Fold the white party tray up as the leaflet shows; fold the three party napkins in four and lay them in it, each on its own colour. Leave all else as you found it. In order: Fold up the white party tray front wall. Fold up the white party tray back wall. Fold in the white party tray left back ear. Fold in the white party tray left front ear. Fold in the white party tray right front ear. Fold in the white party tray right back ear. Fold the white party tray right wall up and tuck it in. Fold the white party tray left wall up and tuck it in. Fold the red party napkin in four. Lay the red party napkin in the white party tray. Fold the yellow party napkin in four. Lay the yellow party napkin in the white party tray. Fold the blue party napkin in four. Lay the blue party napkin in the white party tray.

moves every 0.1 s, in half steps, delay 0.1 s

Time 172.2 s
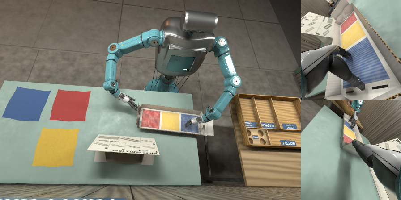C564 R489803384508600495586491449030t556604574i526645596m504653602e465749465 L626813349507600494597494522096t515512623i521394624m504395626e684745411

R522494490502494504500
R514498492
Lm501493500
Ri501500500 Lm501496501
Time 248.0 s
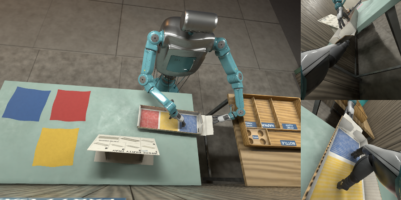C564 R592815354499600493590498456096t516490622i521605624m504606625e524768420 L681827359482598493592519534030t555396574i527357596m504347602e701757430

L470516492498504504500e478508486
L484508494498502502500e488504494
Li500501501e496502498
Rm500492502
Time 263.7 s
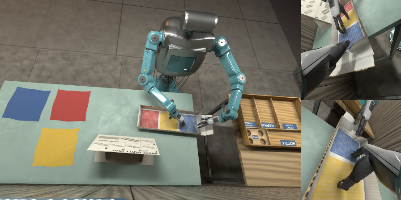C564 R592815354498600493590499456096t516491622i521605624m504607625e524768420 L658809351520598506593479529030t555396574i527356596m505347602e695745418

L470502480m499500499
Rm501497502 L480504482
L490504488
hold
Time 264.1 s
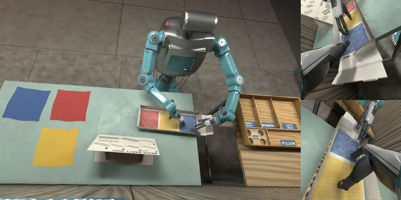C564 R592815354498600493590499456096t516491622i521605624m504607625e524768420 L652809347519598506593480529029t555396574i527356596m504348602e690745414

Lm500499499
Rm501496503
hold
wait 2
Lm500499500
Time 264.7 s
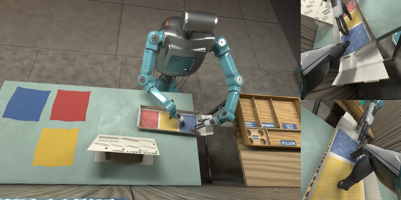C564 R592815354499600493590498456096t516491622i521605624m504607626e524768420 L652809347520598506593480529029t555396574i527356596m504347602e689745414

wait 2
Lm500499499
Lm499500500
Rm501496502 Lm500499499
Rm501496501
hold
L504498498500502498500
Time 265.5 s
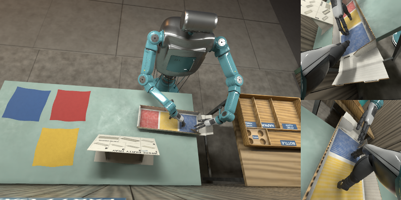C564 R592815354499600493590498456096t516491622i521605624m504607626e524768420 L652809347520598506593480529030t555396574i527356596m505346602e689746414

L512492500500504498500
L522484502502508496500m499500499
L532474506502510494500
L538464508502512494500m499500499
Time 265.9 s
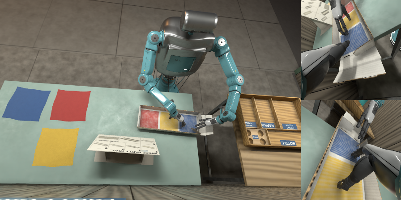C564 R592815354498600493590498456096t516491622i521605624m504607625e524768420 L655807348521598506594478526030t555396574i527356596m505346602e690744414

L540458510502514494500
L538460512502514494500m500497497
Rm501496502 L536466514502514492500
L536476516504514492500
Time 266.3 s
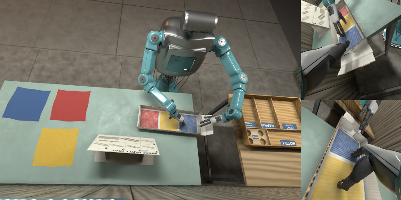C564 R592815354498600493590498456096t516491622i521605624m504607625e524768420 L663799350526596504595473517029t555396574i527356596m504348604e696740416

L538484518504514492500m501498498
L536492518502514492500m500500499
L528496516502510494500m500500499
L518498510502506496500
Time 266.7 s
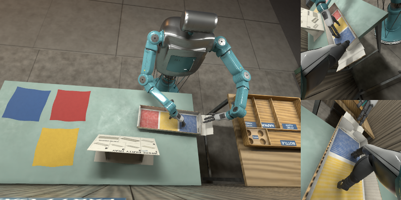C564 R592815354498600493590498456096t516491622i521605624m504607625e524768420 L671794354532595502594468507030t555396574i527356596m504346601e700737418

Lm500499498
Lm500498497
Rm501496503 L500502496500500500500
hold
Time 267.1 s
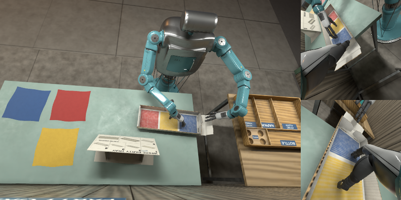C564 R592815354498600493590498456096t516491622i521605624m504607625e524768420 L673794356534594502594466504028t555396574i527356596m504349605e701737419

hold
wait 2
L502504496
hold
hold
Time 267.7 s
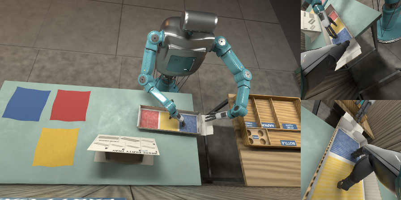C564 R592815354499600493590498456096t516491622i521605624m504606626e524768420 L673794356534594501594466504028t555396574i527356596m504349605e701737419

Rm502496501
hold
hold
hold
hold
hold
hold
Rm501495502
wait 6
L500504498
L502510498
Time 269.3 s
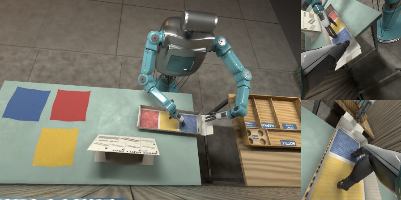C564 R592815354499600493590498456096t516491622i521605624m504607625e524768420 L673794356534594501594466504028t555396574i527356596m504349605e701737419

L504520500e500500502
L504532500500502500500e498504500
L504540498
L502544500500502500500
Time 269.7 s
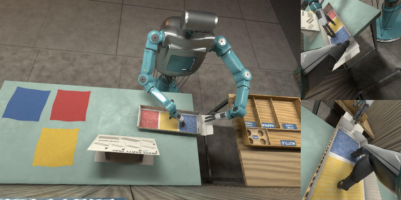C564 R592815354499600493590498456096t516491622i521605624m504607625e524768420 L674798356534594501594466503028t555396574i527356596m504349605e701737419

Rm501495502 L504542500
L504534500
L504526500500502500500
hold
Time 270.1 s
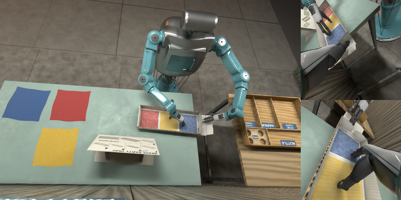C564 R592815354499600493590498456096t516491622i521605624m504607625e524768420 L675806357534594501594466503028t555396574i527356596m504349605e700741420

L500506498
L492502492
L482502490
L470500490
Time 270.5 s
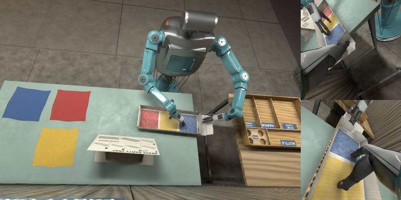C564 R592815354499600493590498456096t516491622i521605624m504607625e524768420 L673807356534594500594466502028t555396574i527356596m504349605e700741419

L464502492
L458502496
Rt501501501 L458502500
L458502508
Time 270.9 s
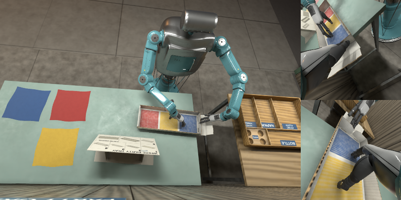C564 R592815354499600493590498456096t516491622i521605624m504606625e524768420 L666807355534594501594466502028t555396574i527356596m504349605e696742417

L460504514
Rt501502500 L462504520
L466504522
L474504520
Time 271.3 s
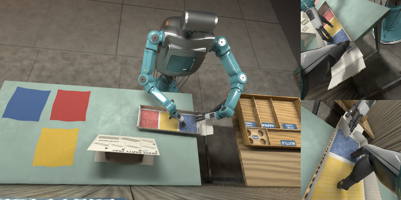C564 R592815354499600493590498456096t516490622i521605624m504606625e524768420 L657807359535594500594466502028t555396574i527357597m504349605e696743417

L484506516
Rm501496503 L492504508
L498502502e504494498
hold
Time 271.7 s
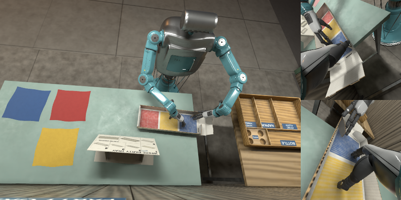C564 R592815354499600493590498456096t516491622i521605624m504606625e524768420 L654807362534594500594466502028t555396574i527357597m504349605e697744419

Rm501496502
hold
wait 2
Rm501496501 Li500500501
hold
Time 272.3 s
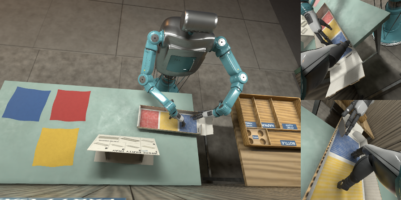C564 R592815354499600493590498456096t516491622i521605624m504606626e524768420 L654807362534594501594466502028t555396574i527357597m504349605e697743418

hold
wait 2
Li500500499
hold
L506498492500498502500
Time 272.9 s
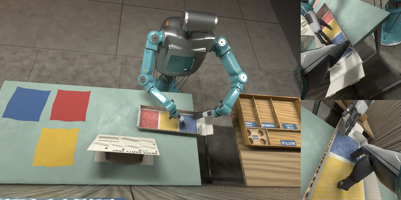C564 R592815354499600493590498456096t516491622i521605624m504606625e524768420 L654807362534594501594466502028t555396574i526357598m504349605e697743418

Rm502496502 L514492484i501498497
Rt502501501 L528480480500496504500
L536472478500492508500
L542464482500490510500
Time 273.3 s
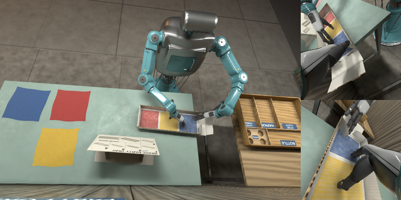C564 R592815354499600493590498456096t516491622i521605624m504606625e524768420 L657805360533595501594467504027t555396574i526359600m504349605e698742418

L542462488500490510500
L546470494500488510500
L552482498498486512500
L558492502498484514500
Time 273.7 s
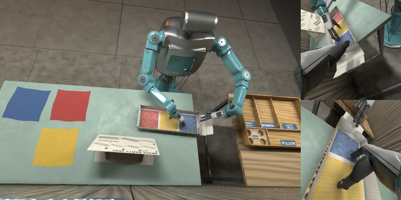C564 R592815354499600493590498456096t516491622i521605624m504606625e524768420 L666798358525597503596474511027t555396574i526359600m504349605e703739421

L562498506498484512500
Rm501497502 L564504508498484512500
L564508508498482512500
L568510504498484512500
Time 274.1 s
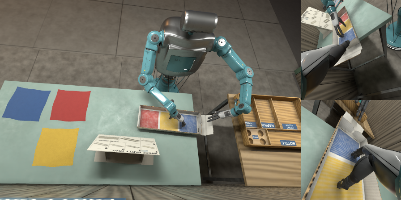C564 R592815354499600493590498456096t516491623i521605624m504606625e524768420 L678796359516599503596484523027t555396574i526359600m504349605e710739428

Rt501501500 L572512500498486510500
Rm501497501 L566518500496486510500
L552524502496486508500e512500518
L536542502496490510500
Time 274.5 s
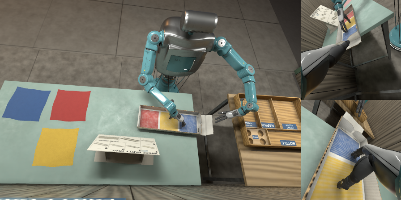C564 R592815354499600493590498456096t516491622i521605624m504606625e524768420 L692799360507600502594493534027t555396574i527359600m504349605e713740434

L520560498496494512500
Rm501497502 L508568498496496512500
L504560498496498508500
L500540498
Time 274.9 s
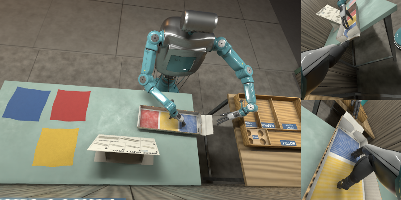C564 R592815354498600493590499456096t516491622i521605624m504606625e524768420 L697809361499600500592501539027t555396574i527359600m504349605e712744435

L500518498
L500506496500500500500
hold
hold
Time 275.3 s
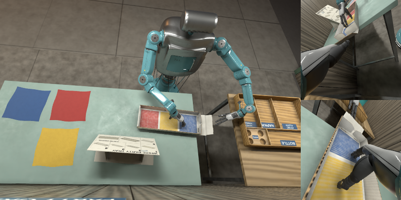C564 R592815354498600493590498456096t516491622i521605624m504606625e524768420 L697814361497600498592503539027t555396574i527359600m504349605e710747434

Rt502501500
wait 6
L500502498
hold
Rm502497503 Li500497496
hold
L494510496500500502500
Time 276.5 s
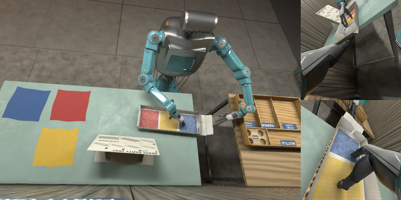C564 R592815354499600493590498456096t516491622i521605624m504607625e524768420 L697814361497600498592503539028t555396574i526359600m504349605e710747434

Rm501497502 L486520496498502506500
L472530494498502508500
Rm501497501 L460538492496504512500
L454542490494504512500
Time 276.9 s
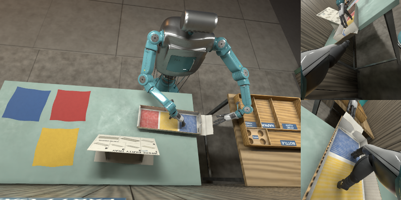C564 R592815354499600493590498456096t516491622i521605624m504606626e524768420 L692818360493600497592508538028t555396574i526359600m504349605e709749433

L452542490494504512500
L450534490496506512500
L450528488498508510500
L456520490498508506500
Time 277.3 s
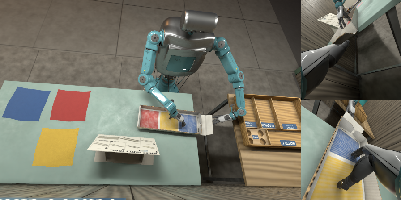C564 R592815354499600493590498456096t516491622i521605624m504606625e524768420 L682826359483598494592518534028t555396574i526359600m504349605e702755430

L466514490498506504500
L478506492
L490496492500502500500
L496488492502504498500
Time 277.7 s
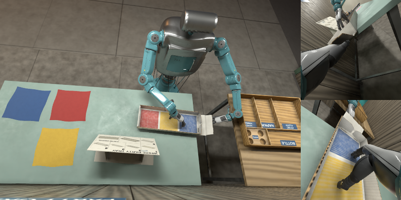C564 R592815354499600493590498456096t516491622i521605624m504606625e524768420 L675827357481598493593520531028t555396574i526359600m504349605e697758427

L496482492502506496500
Rt501501500m501497501 L494480492502504494500i500498497
L496478494502502494500e518482502
L496476494502502494500i501497495
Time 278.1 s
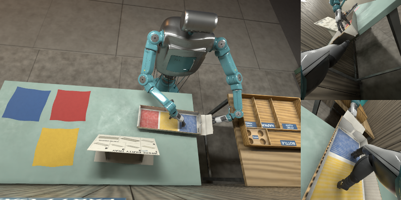C564 R592815354499600493590498456096t516491622i521605624m504607625e524768420 L675824356484599495595516528027t555396574i526360601m504349605e698756427

L494474496502502496500i501496494m500498497
L492476498502500496500i501495493m500497496
L490476498502500496500i501495492m500497495
L490480498502502498500i501494491
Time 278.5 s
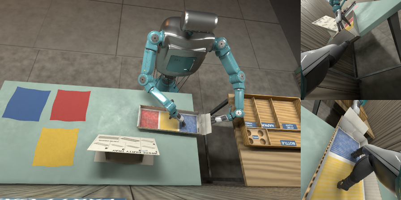C564 R592815354498600493590498456096t516491622i521605624m504607625e524768420 L674819356489599497596511527026t555396574i527361602m504350606e702752427

L490486498502502498500i501494491
Li501494490
L496498498
L498500498i501495490m500497496
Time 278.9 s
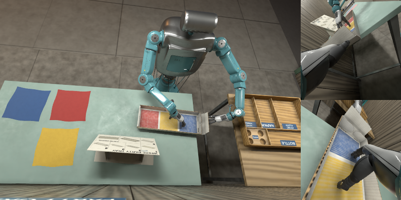C564 R592815354498600493590498456096t516491622i521605624m504606625e524768420 L672816356491600498596509527027t555396574i527358599m504349605e703751427

Rm501497503 Li501495491m500500499
Li500495493
Li500496495m500500499
Li500497497m500495494
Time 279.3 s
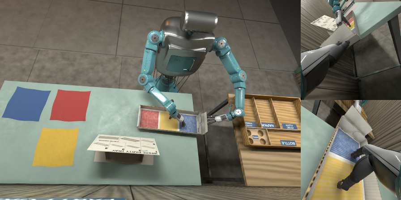C564 R592815354499600493590498456096t516491622i521605624m504606626e524768420 L672816356491600498596509527027t555396574i527356593m504352608e703751427

hold
Li500497498m500495494
Li500498499
Rm501497501
Li500498499
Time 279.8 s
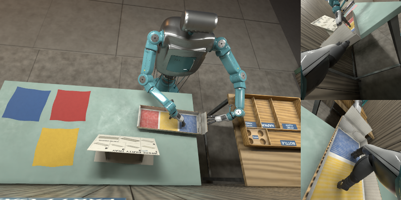C564 R592815354499600493590498456096t516491622i521605624m504606626e524768420 L672816356491600497596510526029t555396574i527355594m504350606e703751428

hold
Li501498499
hold
Li501499499
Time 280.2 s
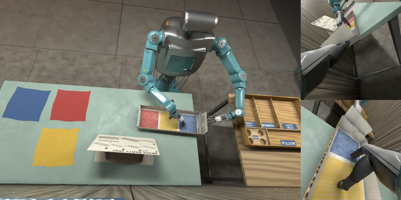C564 R592815354499600493590498456096t516491622i521605624m504606625e524768420 L672816356491600497596510526029t555396574i527355595m504350606e703751428

L496498496500500498500
L494494496502502496500i500499499
L490488494502502492500
L486482494504504490500i500498497
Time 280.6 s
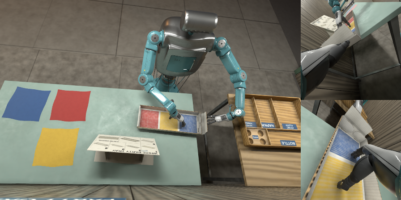C564 R592815354499600493590498456096t516491622i521605624m504606625e524768420 L672815356492600498596508526028t555396574i527357597m504350606e703750427

L486478494504504490500i500498497
L486478496502502492500i500495494
L486478498502500494500i500496495
L490478498502502496500
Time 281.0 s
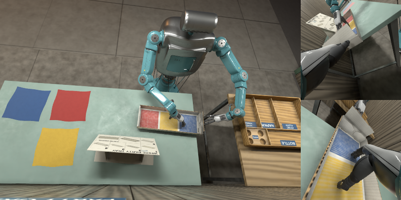C564 R592815354499600493590498456096t516491622i521605624m504606625e524768420 L669810355499600499597501524028t555396574i526357597m504350606e703748426

L492478496502502496500i501498496
L492478498i501500499m501496494
L492476498502500498500i500501502m501494493
L494478498502502496500i500502503m501494492
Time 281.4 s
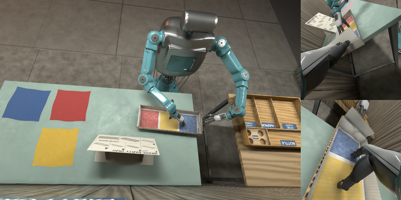C564 R592815354499600493590498456096t516491622i521605624m504606625e524768420 L668805356502600500597498524028t555396574i527355594m504351608e704745426

Rm501497502 L492482498m501494492
L488484498500502496500m502495492
L486484498500502496500m502495492
L486486498502502496500m501496492
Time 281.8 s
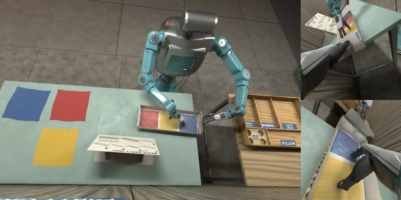C564 R592815354499600493590498456096t516491622i521605624m504606625e524768420 L666801356505600501597495523029t555396574i527357597m504348605e705743425

L484490498502502496500
L482494496m501500497e496490492
L482498498502502496500m501498495
L480500498m501499497
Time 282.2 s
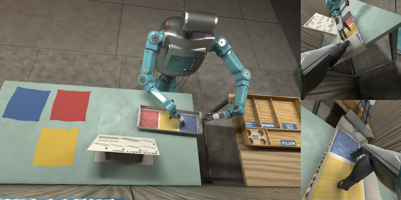C564 R592815354499600493590498456096t516491622i521605624m504607625e524768420 L662798356507600501597493522029t555396574i527357597m505347599e704742424

L478504498
L480506496500502498500m500499499
L484510498m500499500
L486514498502500498500m500499501
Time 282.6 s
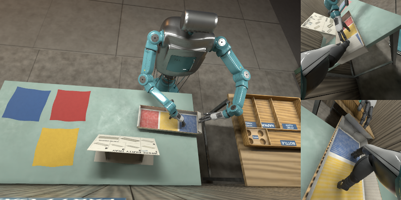C564 R592815354499600493590498456096t516491622i521605624m504607625e524768420 L658799356509600502597491521030t555396574i527357597m505346597e703741422

L490518498502500498500
L492520496500502498500m500500502
L494518496
L496516496502502498500m499501502
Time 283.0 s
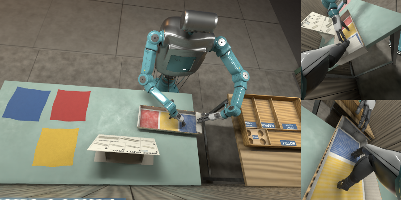C564 R592815354499600493590498456096t516491622i521605624m504607625e524768420 L656802356510600502597490520031t555396574i527357597m505344598e702743422

hold
Lm499501502
hold
L500504498500500498500m499502503
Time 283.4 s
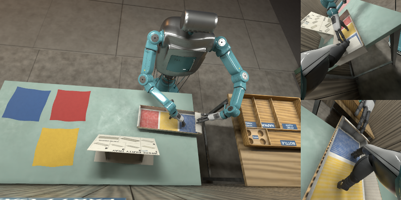C564 R592815354499600493590498456096t516491622i521605624m504607625e524768420 L656803356510600502598490520031t555396574i527357597m505344599e701743421

Lm499503504
Lm499503505
L502506496
Lm500503504
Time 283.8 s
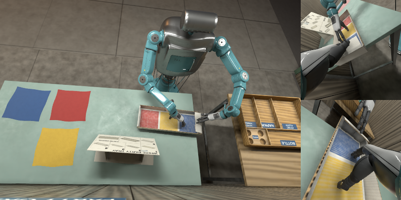C564 R592815354499600493590498456096t516491622i521605624m504607625e524768420 L656803356510600502598490519030t555396574i527357597m504345601e701743421

Lm500504504
Lm500504505
hold
Lm499503503
Lm499506506
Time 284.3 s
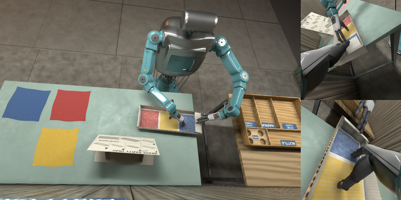C564 R592815354499600493590498456096t516491622i521605624m504607625e524768420 L656803356509600502598491519030t555396574i527357597m505346602e701743421

Lm499503502
Lm500501500
Lm500499497
Lm500498497
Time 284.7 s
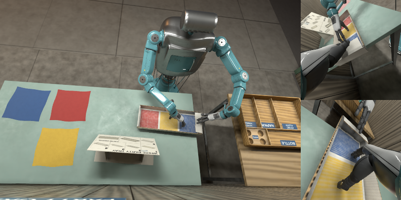C564 R592815354499600493590498456096t516491622i521605624m504607625e524768420 L656803356509600502598490519028t555396574i527357597m504350606e701743421

Lm500498496
Lm500498496
Rm502496503 Lm500498495
Lm501498495
hold
Rm501496502 Lm501500498
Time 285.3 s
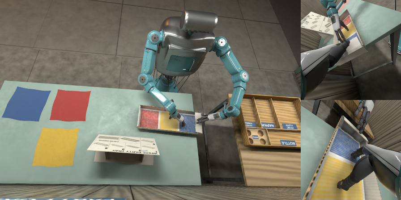C564 R592815354499600493590498456096t516491622i521605624m504606626e524768420 L656803356510600502598490520029t555396574i527357597m504347601e701743421

Lm500497495
Rm501496501 L500500498m500501501
L504494496m500502503
L510486496500502502500m500503505
